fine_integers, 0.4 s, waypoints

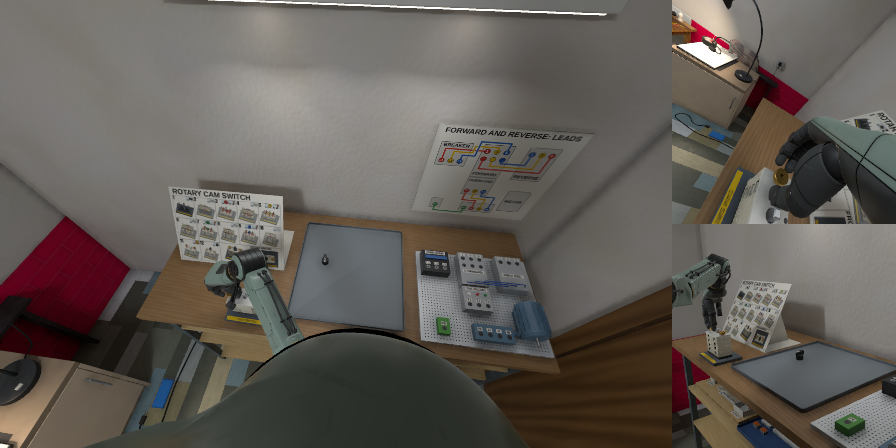R 393 427 111, 1 0 -100, 12 99 0, 30, tips 20 32 148, 31 80 149, 9 80 150, -13 48 80. Base. Camera 103 15 952, 60 13 -79, 21 -98 0
39321,42750,11103,1941,31294,49,2954,1955,3160,14843,3080,8024,14945,852,8025,14955,-1334,4844,7969,0,0,0

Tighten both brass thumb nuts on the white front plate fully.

39504,42689,11065,-2494,31308,47,2980,1932,3108,14799,3079,8030,14943,850,8032,14951,-1334,4835,7909,-2,-6,0
